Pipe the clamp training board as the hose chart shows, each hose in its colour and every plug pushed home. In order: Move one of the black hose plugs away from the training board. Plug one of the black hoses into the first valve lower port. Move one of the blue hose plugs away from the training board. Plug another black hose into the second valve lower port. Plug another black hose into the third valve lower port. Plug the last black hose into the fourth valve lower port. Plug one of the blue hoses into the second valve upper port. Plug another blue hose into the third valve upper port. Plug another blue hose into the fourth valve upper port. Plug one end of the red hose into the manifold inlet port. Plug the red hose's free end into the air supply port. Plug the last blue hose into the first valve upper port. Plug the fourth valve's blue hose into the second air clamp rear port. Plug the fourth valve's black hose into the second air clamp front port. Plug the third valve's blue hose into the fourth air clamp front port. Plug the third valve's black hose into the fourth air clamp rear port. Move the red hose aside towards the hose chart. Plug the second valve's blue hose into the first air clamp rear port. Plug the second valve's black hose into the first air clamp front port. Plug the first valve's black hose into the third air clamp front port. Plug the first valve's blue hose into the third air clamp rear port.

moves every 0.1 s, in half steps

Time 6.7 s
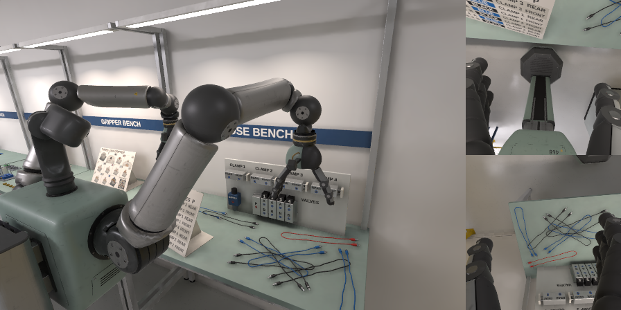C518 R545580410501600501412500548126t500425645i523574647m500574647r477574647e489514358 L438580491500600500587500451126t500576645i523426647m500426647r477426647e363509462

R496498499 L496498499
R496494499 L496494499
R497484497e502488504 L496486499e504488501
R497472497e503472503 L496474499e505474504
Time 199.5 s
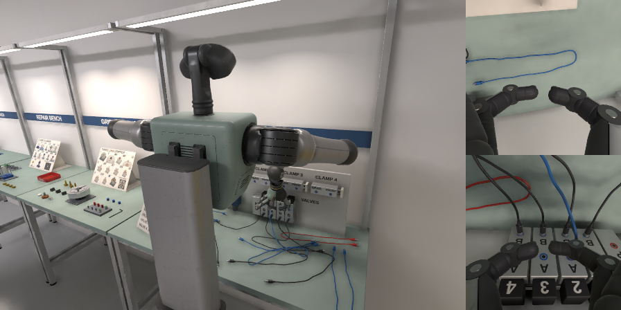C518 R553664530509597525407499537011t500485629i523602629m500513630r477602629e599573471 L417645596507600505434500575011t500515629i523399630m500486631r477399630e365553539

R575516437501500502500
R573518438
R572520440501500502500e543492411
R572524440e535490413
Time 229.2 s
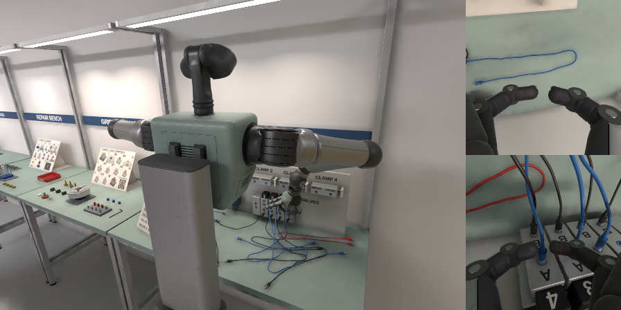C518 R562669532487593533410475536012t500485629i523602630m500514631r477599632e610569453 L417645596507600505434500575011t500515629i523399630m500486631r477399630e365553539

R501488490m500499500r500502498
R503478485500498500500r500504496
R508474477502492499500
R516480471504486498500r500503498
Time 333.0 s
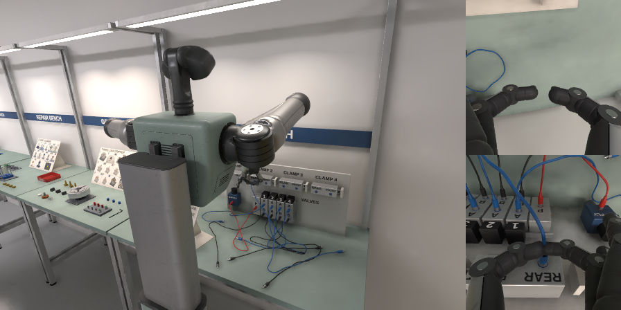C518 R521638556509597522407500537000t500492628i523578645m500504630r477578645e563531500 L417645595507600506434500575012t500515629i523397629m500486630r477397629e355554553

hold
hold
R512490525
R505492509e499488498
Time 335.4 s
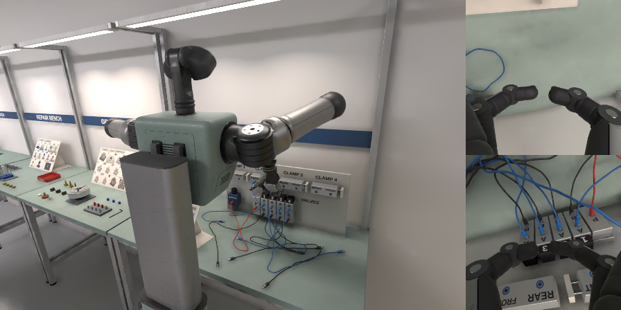C518 R543640524510597523424493565011t500485629i523603629m500514630r477601631e586530476 L417645596507600505434500575012t500515629i523397629m500486630r477397629e355554553

R566538438497524504500
R568542442497522504500e545548425
R568546446497522504500e545564416
R570550450496524505500e536566421
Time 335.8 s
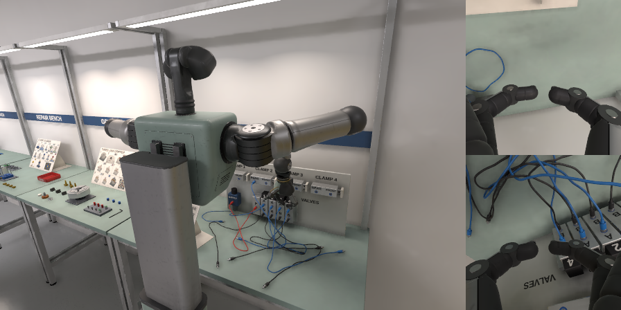C518 R558650512511598519437492577011t500485629i523603629m500514630r477601631e597540458 L417645596507600505434500575012t500515629i523397629m500486630r477397629e355554553

R571552454496524502500
R569556460498524501500e516544438
R568558462500526500500e512548439
R566558466501526497500
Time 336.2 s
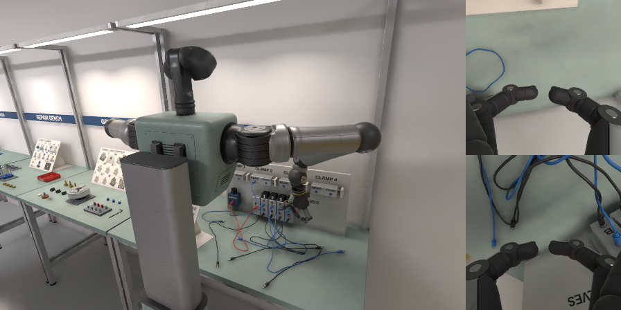C518 R573662503513598515453493588011t500485629i523603629m500514630r477601631e601551443 L417645596507600505434500575012t500515629i523397629m500486630r477397629e355554553

R566560470500526496500
R563564474501526493500
R562566480502526492500
R552562483502522492500e496540493
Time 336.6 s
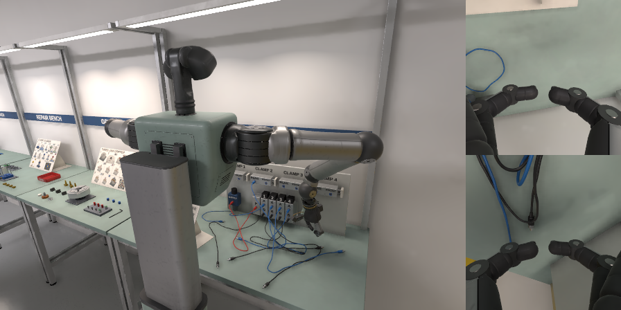C518 R588677498521597512471494596011t500485629i523603629m500514630r477601631e601558439 L417645596507600505434500575012t500515629i523397629m500486630r477397629e355554553

R540554485501518493500
R522544490
R507532496502504499500
R503516496
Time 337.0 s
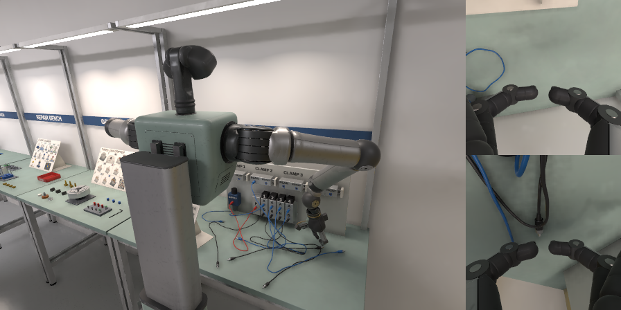C518 R592686496524597510478495597011t500485629i523603629m500514630r477601631e600565439 L417645596506600505434500575012t500515629i523397629m500486630r477397629e355554553

R499504498
hold
hold
R507508501500504500500t500498500m500502500
R514520501500508500500t500496500m500504500
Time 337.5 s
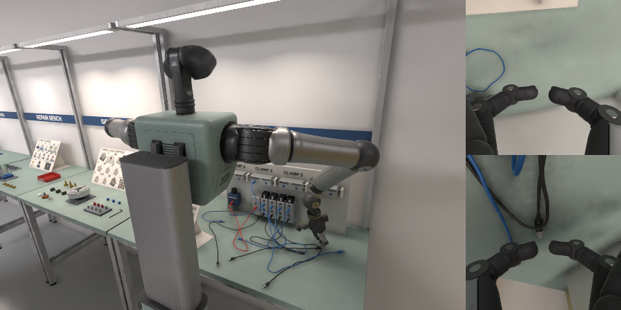C518 R593688497524597510480495598013t500484629i523603629m500514630r477601631e600566440 L417645596507600505434500575012t500515629i523397629m500486630r477397629e355554553

R517532502500510500500
R517536502500510500500
R509530500
R501522497500502500500
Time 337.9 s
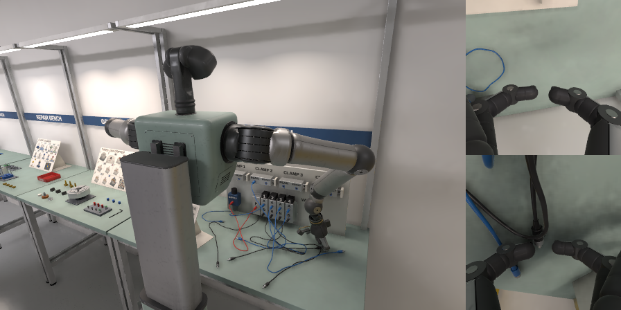C518 R596695497524597508485495599018t500481628i523603629m500517630r477601631e599570443 L417645596506600505434500575012t500515629i523397629m500486630r477397629e355554553

R501518497
R499514498
R499508498
Rt500503502m500497501r500502498
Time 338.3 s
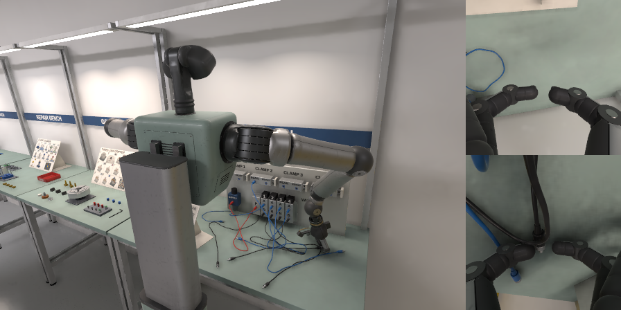C518 R596696497525597508486495599018t500482627i523603629m500517630r477601631e598571444 L417645596507600506434500575012t500515629i523397629m500486630r477397629e355554553

Rt500504502m500496501
Rt500504502m500496501
Rt500503502m500496501r500502498
Rt500502502m500496501
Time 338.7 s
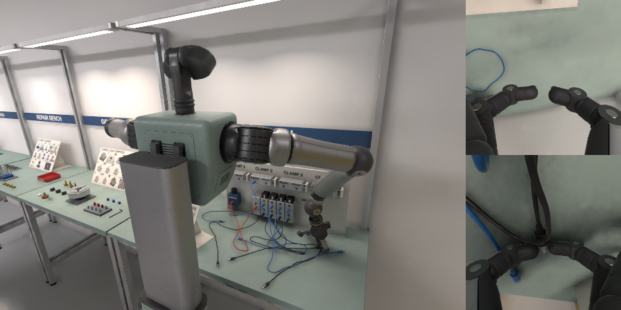C518 R596696497524597508485495599010t500486627i523603629m500513630r477600631e598571444 L417645596507600505434500575012t500515629i523397629m500486630r477397629e355554553

Rt500497501m500500501
Rt500501499i500498502m500494496r500501499
Rt500506497i500495504m500487492r500498502
Rt500510495i500492507m500483489r500495504
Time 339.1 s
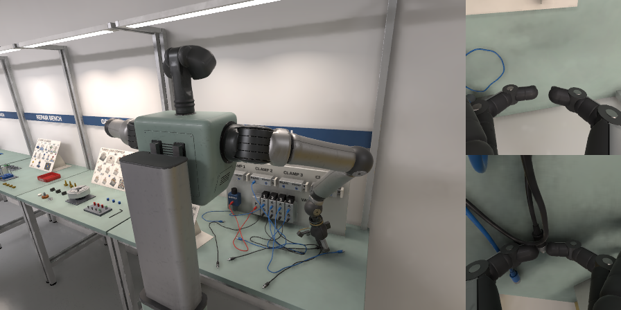C518 R596697498524597508485495599004t500486626i523602629m500508627r477599633e598571444 L417645596507600505434500575012t500515629i523397629m500486630r477397629e355554553

Rt500509496i500493506m500485491r500493505
Rt500510496i500494505m500486493r500493505
Ri500491507r500493505
Rt500509496i500490508r500493504
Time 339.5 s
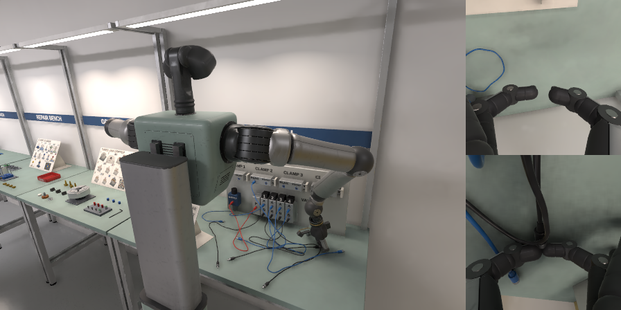C518 R596696498524597510485494599000t500489626i523599632m500506628r477590639e598571443 L417645596507600505434500575012t500515629i523397629m500486630r477397629e355554553

Rt500509497i500490508m500486493r500493504
hold
Rt500510495i500490507m500485491r500494503
hold
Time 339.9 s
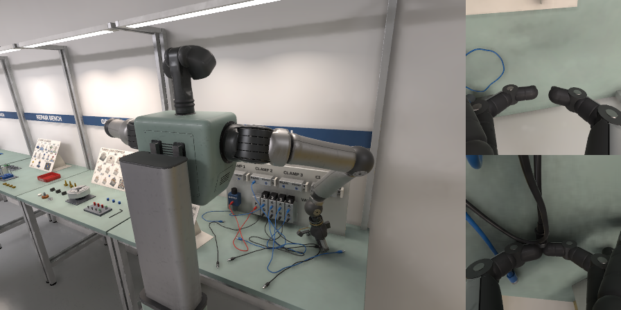C518 R596696498524597510485493599000t500490627i523598633m500506629r477583643e598571443 L417645596507600505434500575012t500515629i523397629m500486630r477397629e355554553

hold
Rr500496502
hold
hold
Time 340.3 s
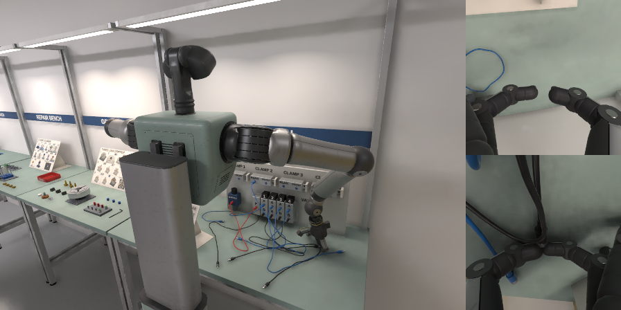C518 R596696499524597511485492599000t500490627i523596635m500506629r477581644e598571443 L417645596507600505434500575012t500515629i523397629m500486630r477397629e355554553

hold
hold
R506506490495498498500
R512506493495494498500
R520504496494488497500
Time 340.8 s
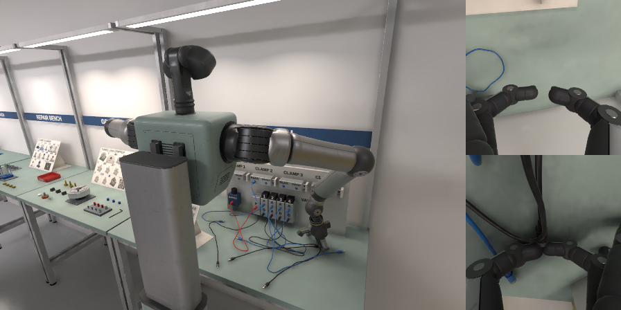C518 R597696499523597512483492598000t500490627i523595635m500506629r477580644e599571442 L417645596507600505434500575012t500515629i523397629m500486630r477397629e355554553

R526502497494486497500
R530504500495486498500
R529504502495486498500
R529504502495486496500
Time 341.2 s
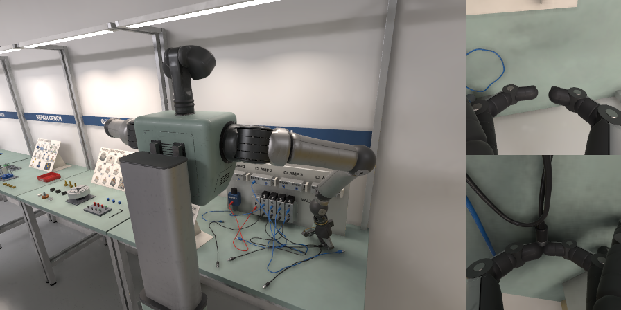C518 R601696500522597514472492596000t500490627i523594636m500506629r477579645e599569442 L417645596507600505434500575012t500515629i523397629m500486630r477397629e355554553

R530506504495486496500
R530506504496486497500
R530508504496488497500e497512506
R524510503494490497500
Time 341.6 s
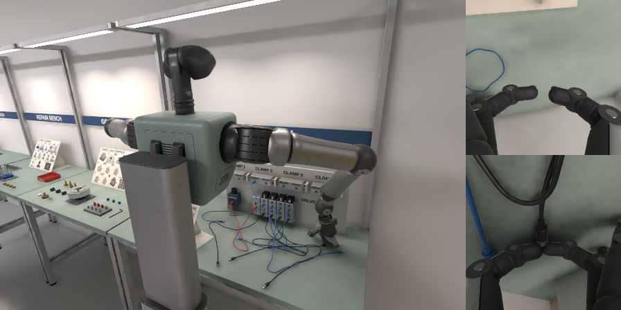C518 R606696502520596517460492591000t500490627i523594637m500506629r477579645e599569441 L417645596507600505434500575012t500515629i523397629m500486630r477397629e355554553

R520508498494494497500t500507496i500499501m500488493r500499500
R515508498t500503499m500496498
R510508497495502496500t500499500i500499501m500500501r500500501
Ri500499501m500501500r500500501
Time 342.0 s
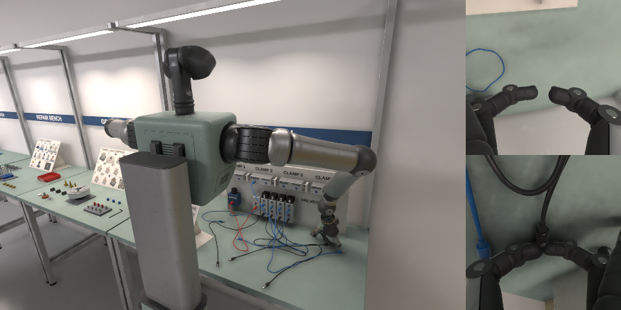C518 R608696503519597518456492590000t500490627i523596635m500507630r477580644e599570441 L417645596507600505434500575012t500515629i523397629m500486630r477397629e355554553

Rt500499500r500499500
Rt500498500i500499501m500502500r500501499
R503506496t500496500m500503500r500500499
Rt500491501m500508500r500505497
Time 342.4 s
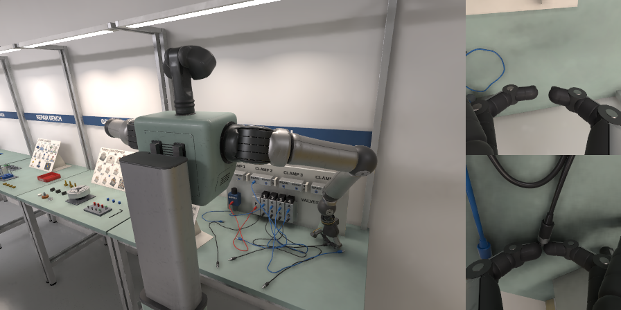C518 R608696503520596518456493590002t500489627i523598633m500508630r477582643e599570441 L417645596507600505434500575012t500515629i523397629m500486630r477397629e355554553

Rt500489502i500501499m500508500r500507496
Rt500489503i500503497m500507501r500519488
Rt500490503i500505496r500517488
hold
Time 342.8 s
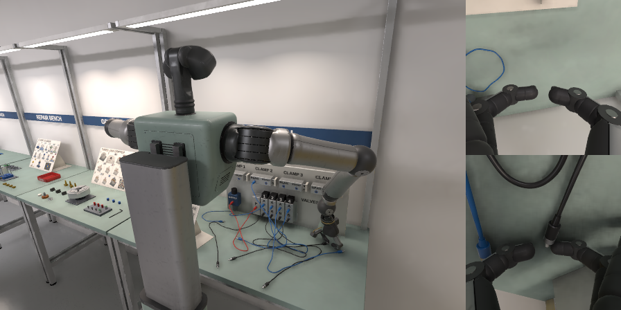C518 R608696503520597517457493590018t500481627i523599632m500516630r477597634e599570441 L417645596507600505434500575012t500515629i523397629m500486630r477397629e355554553

Rt500493503i500505496
R498506492499502498500t500494504i500505495
R492506490499504498500i500502498m500502501r500501499
R484506488498506501500i500499500r500501499
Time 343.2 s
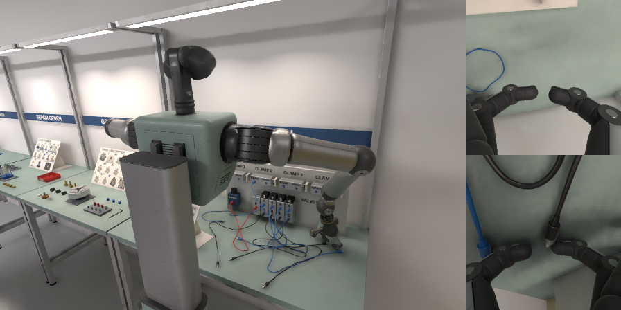C518 R608696503522596516458495591022t500478627i523604628m500517630r477602630e599570442 L417645596507600505434500575012t500515629i523397629m500486630r477397629e355554553

R476506486498506501500t500496504i500499501m500501500
R473506485500508500500t500499502i500499501
R473506485500508500500t500503500i500499502m500496498r500499501
R479506487501506502500t500506499i500494505m500491496r500497503
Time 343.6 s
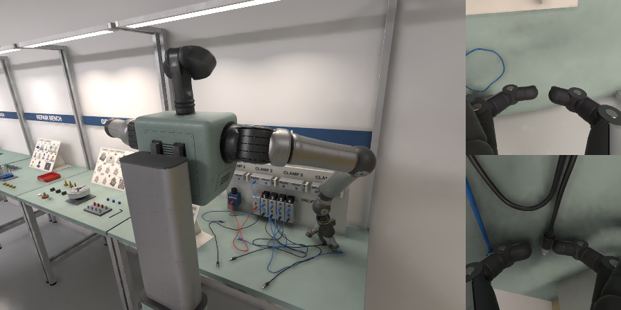C518 R603696501523596514463495593021t500478628i523603629m500517630r477602629e599571441 L417645596507600505434500575012t500515629i523397629m500486630r477397629e355554553

R484506491501504502500t500508498i500494505m500488494r500494505
R492506493i500491507r500494505
Rt500499503i500504496m500507504r500503498
R496508493t500497503i500506495m500510505
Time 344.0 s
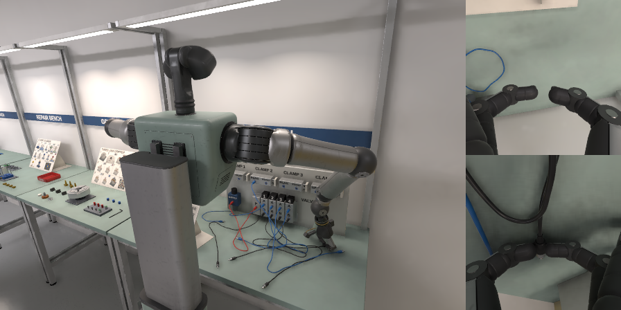C518 R602696501522597515466493594009t500483627i523599632m500510627r477598633e599571440 L417645596507600505434500575012t500515629i523397629m500486630r477397629e355554553

Rt500496503i500504496m500511505
Rt500495504i500505495m500505502
Ri500505495
Rt500494505i500505495
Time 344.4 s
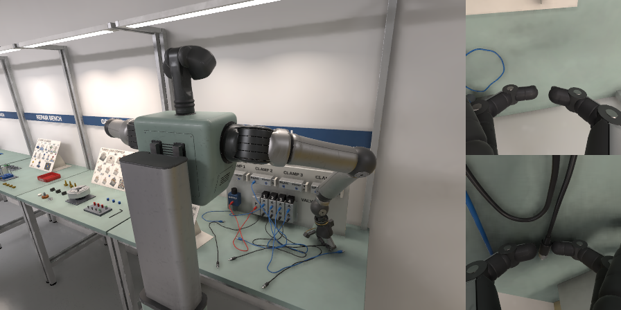C518 R602696500522597514465494594016t500483627i523601630m500517630r477602630e599571441 L417645596507600505434500575012t500515629i523397629m500486630r477397629e355554553

R499506494t500492505i500505495m500505502
R498504492t500491505i500502498m500506502
R493504492500504500500t500491504i500501499
R487506493500512500500t500491504m500504501
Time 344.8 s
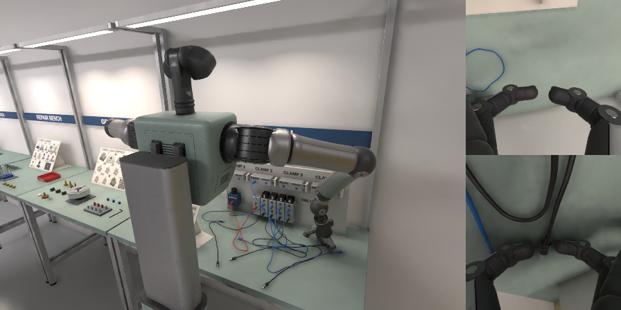C518 R601696500522597513466495594023t500480628i523603629m500521631r477602630e599571441 L417645596507600505434500575012t500515629i523397629m500486630r477397629e355554553

R481506495500516500500t500492504i500500499
R477508495500514500500m500501500
R482508496500510500500i500500499m500501500
R490510494t500502500i500501499m500495498
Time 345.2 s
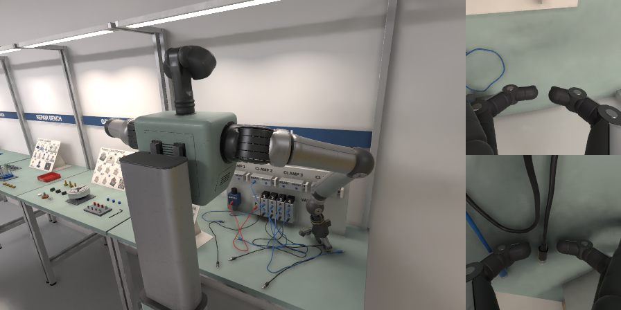C518 R598696500524596511476495597029t500476629i523600632m500523631r477602630e598572443 L417645596507600505434500575012t500515629i523397629m500486630r477397629e355554553

Rt500508497i500499500m500488494r500498502
Rt500513495i500497503m500482490r500495504
Rt500513495i500493505m500483491r500492506
Rt500510497i500492507r500493505
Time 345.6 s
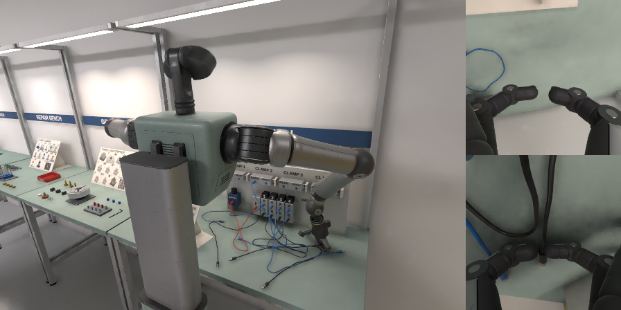C518 R598697500523596512477494597003t500486625i523600631m500507623r477597634e598573442 L417645596507600505434500575012t500515629i523397629m500486630r477397629e355554553

Rt500508498i500493506m500493499r500493505
Rt500507498i500494505m500494500r500493504
Rt500508497i500493505m500492498r500493504
Rt500509496i500491507m500490497r500493504
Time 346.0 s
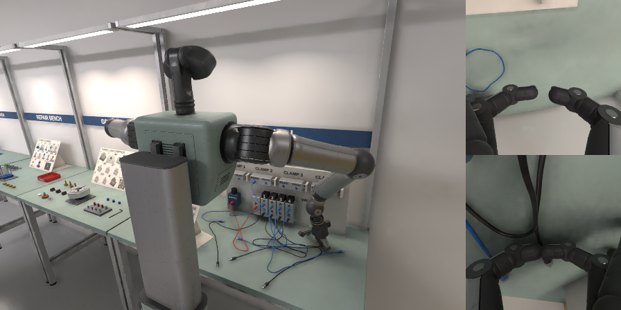C518 R597696500523596512477493597000t500490626i523599632m500504624r477588640e598573442 L417645596507600505434500575012t500515629i523397629m500486630r477397629e355554553

Rt500510495i500490508m500489496r500493504
Rt500511495r500493504
Rm500488494r500493503
R501508493t500512493m500487493
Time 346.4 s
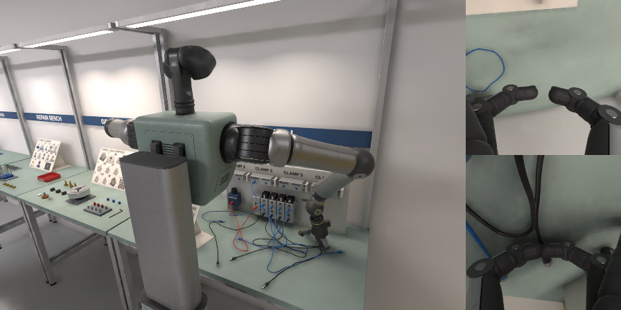C518 R597696501523596513477493597000t500491628i523597634m500504626r477581644e598572442 L417645596507600505434500575012t500515629i523397629m500486630r477397629e355554553

hold
R501506493
R501496493m500486492
R501482493t500512492e502488508
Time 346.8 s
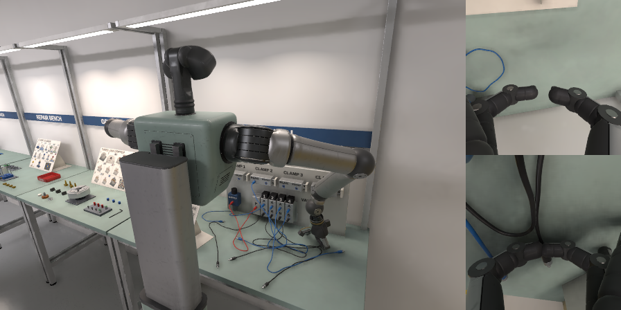C518 R597696501523596512477493597000t500492629i523596635m500504627r477579644e598572441 L417645596507600505434500575012t500515629i523397629m500486630r477397629e355554553

R499462494497498499500e506476499
R495442496500496500500m500485491e509468484
R487420493503494501500t500509494i500498501m500489495r500499501e513458465
R483406494504492500500t500506496m500494498
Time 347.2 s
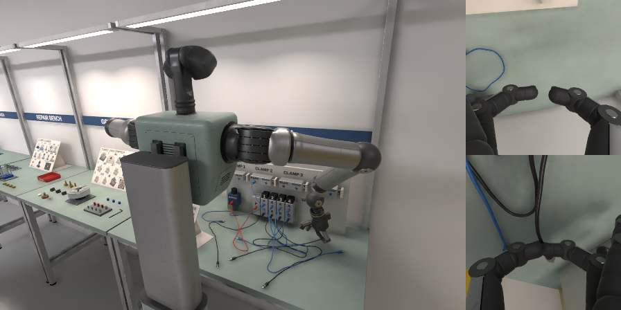C518 R596684500523596513474493596000t500492629i523589640m500504628r477578645e601565436 L417645596506600505434500575012t500515629i523397629m500486630r477397629e355554553

R482402492505490502500t500507496i500499501m500493497
R482400492505488502500t500509494i500497502m500491495
R480402493505488502500t500510494m500489494
R478404494506488503500t500510493i500499500m500487492r500501500
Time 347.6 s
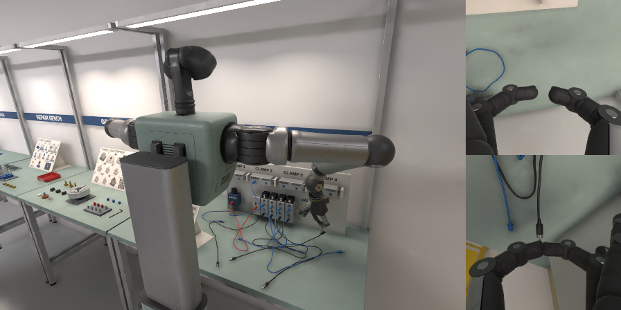C518 R591662498521596520466488593000t500493629i523586642m500505629r477577646e602556424 L417645596507600505434500575012t500515629i523397629m500486630r477397629e355554553

R478406494506490503500t500512492m500485490
R485442494504494503500t500512491i500500499m500483489
R494480497i500497502
Rt500512491i500495503
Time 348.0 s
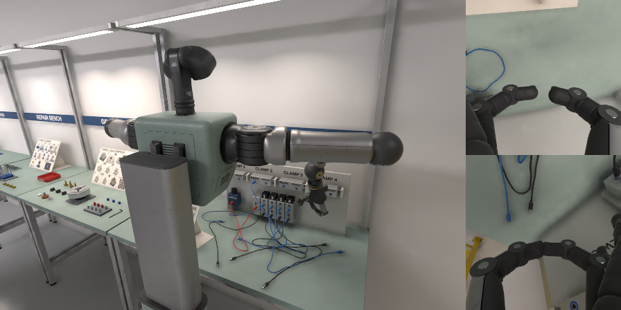C518 R588649498518595524462484591000t500493629i523585642m500505629r477578645e601553417 L417645596507600505434500575012t500515629i523397629m500486630r477397629e355554553

R500500500t500511492i500494503m500485490r500499500
Rt500507495i500494503m500491494r500496502
R500504496t500505495i500499501m500493495r500499500
R502516492497504499500t500499497i500510494m500500498r500511494
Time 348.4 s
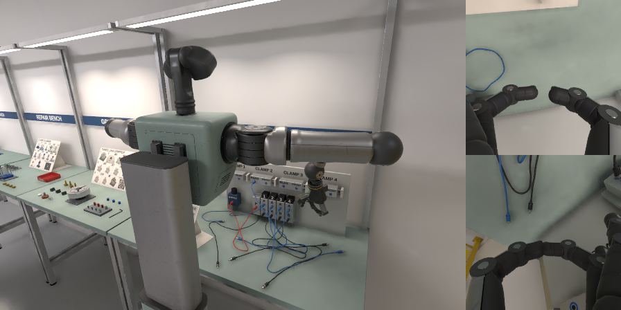C518 R588650498517596524462484591000t500493629i523579645m500505629r477576646e601553417 L417645596506600505434500575012t500515629i523397629m500486630r477397629e355554553

R506532490496506500500t500492499i500518489m500508501r500523486
R509548488493508499500t500490500m500511502r500519488
R514566488493512499500i500511492m500510503r500513491
R514584488493514499500t500495501i500506495m500505502r500509493
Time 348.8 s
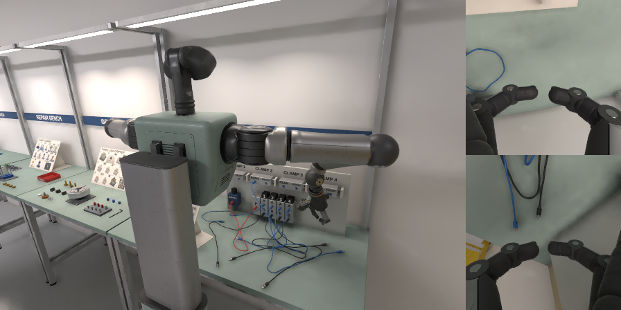C518 R590660496519597518468489594012t500485628i523597634m500514630r477596634e601556422 L417645596507600505434500575012t500515629i523397629m500486630r477397629e355554553

R514592492495516496500t500498501
R516592505499520494500m500499500e496538559
R521576521500522496500t500501501i500504496e494534567
R524550535496520497500t500501500
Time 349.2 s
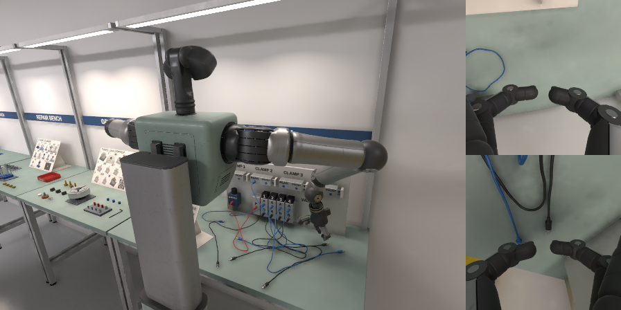C518 R594678496524596512480493598015t500483629i523598633m500515631r477603629e601564434 L417645596506600505434500575012t500515629i523397629m500486630r477397629e355554553

R518534533497516499500
R508530518497508499500t500501500i500502498
R502522503500502500500t500502500m500499500
R499510498i500502498
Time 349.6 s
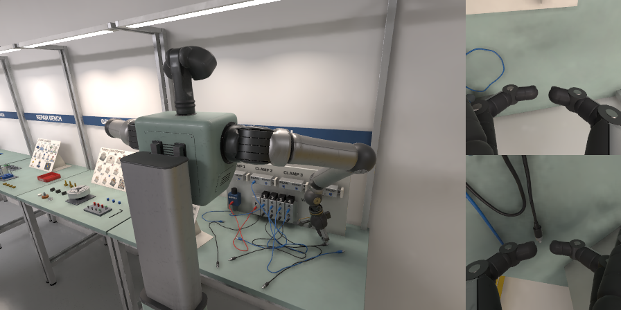C518 R598687502525597507489495599013t500484629i523597634m500515631r477603629e599569442 L417645596507600505434500575012t500515629i523397629m500486630r477397629e355554553

R500500496t500501500m500499500
hold
hold
R499510498500498500500
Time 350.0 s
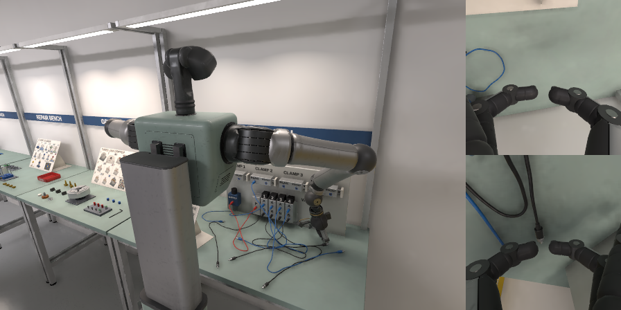C518 R598687502525597508489495599011t500485629i523595635m500514631r477603629e599569442 L417645596507600505434500575012t500515629i523397629m500486630r477397629e355554553

R498522497500496500500i500505496
R496530493500494500500
R499532494500494500500
R500526496i500504496
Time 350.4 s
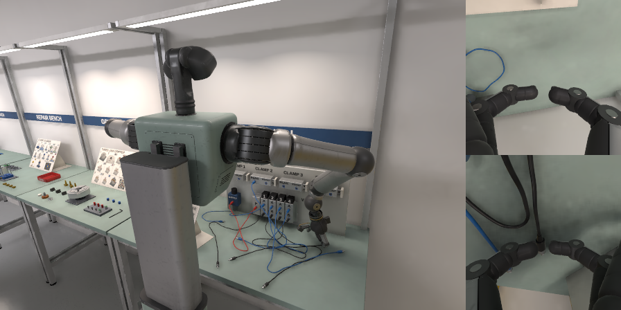C518 R597693501525597509485495599011t500485629i523599632m500514631r477603629e598572443 L417645596507600505434500575012t500515629i523397629m500486630r477397629e355554553

R498520496i500503497
R498516496i500503497
R499512498i500502498
R499510498i500502498
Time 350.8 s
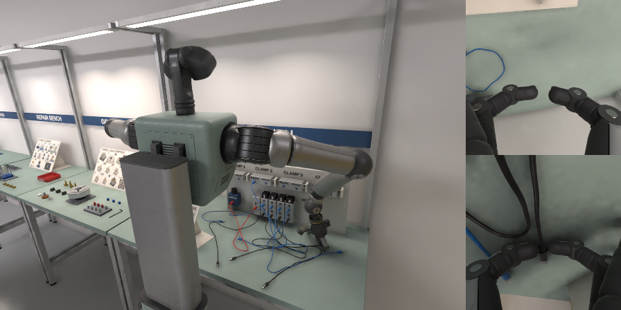C518 R597696501525596509485494599010t500486628i523600632m500514631r477603629e598574444 L417645596507600505434500575012t500515629i523397629m500486630r477397629e355554553

Rt500502501i500503497m500496500
Rt500503501m500495500
hold
Rt500503501m500496500
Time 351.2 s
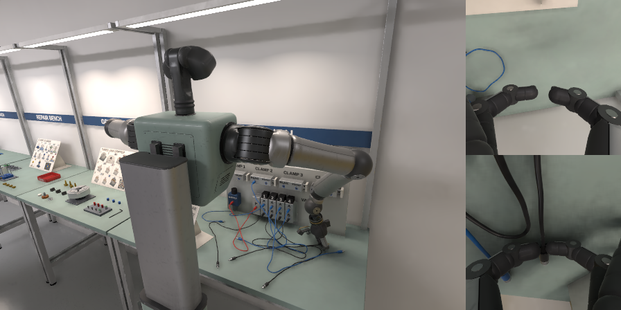C518 R597696501524597509485494599005t500487627i523600632m500510630r477603629e598574444 L417645596507600505434500575012t500515629i523397629m500486630r477397629e355554553

Rt500500501i500502498m500497498
Rt500505498i500499500m500489494r500497503
Rt500509495i500497503m500483489r500494505
Rt500510494i500494505m500483489r500492506
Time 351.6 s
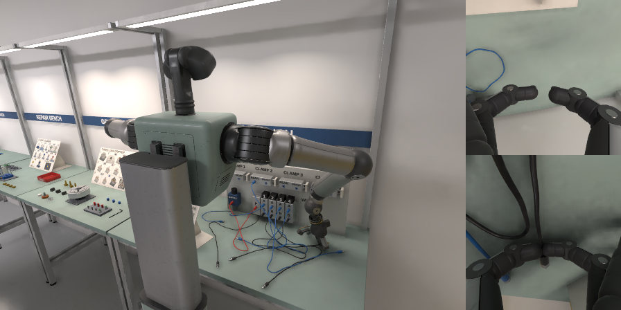C518 R597697501524597510485494599000t500490626i523600632m500504627r477600631e598574443 L417645596507600505434500575012t500515629i523397629m500486630r477397629e355554553

Rt500509495i500492506m500486491r500494505
Rt500509496m500487492r500494505
Rr500493505
Ri500494505m500486491r500494504
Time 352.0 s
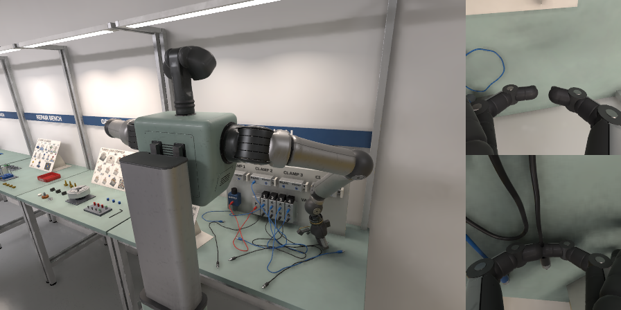C518 R597697502524596511485493599000t500492626i523599632m500504628r477592638e598574443 L417645596507600505434500575012t500515629i523397629m500486630r477397629e355554553

Rt500509495
Rm500485490r500496502
Ri500492506r500495503
Ri500491507r500495503
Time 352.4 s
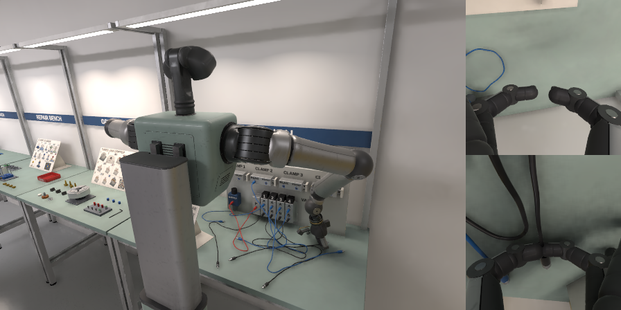C518 R597697502524596511485493599000t500492626i523599633m500504628r477586641e598574443 L417645596507600505434500575012t500515629i523397629m500486630r477397629e355554553

Ri500492506r500495502
Rr500497501
Rt500510495i500491507r500497501
Rr500495502
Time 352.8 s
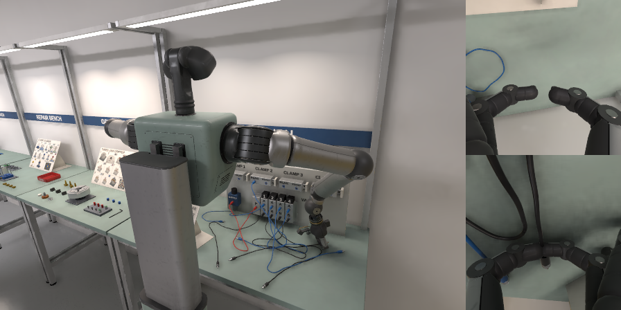C518 R597696502524596512485492599000t500492626i523597634m500504628r477583643e598574443 L417645596507600505434500575012t500515629i523397629m500486630r477397629e355554553

hold
Rm500484490r500496502
Rm500484489
R502498492e498496517
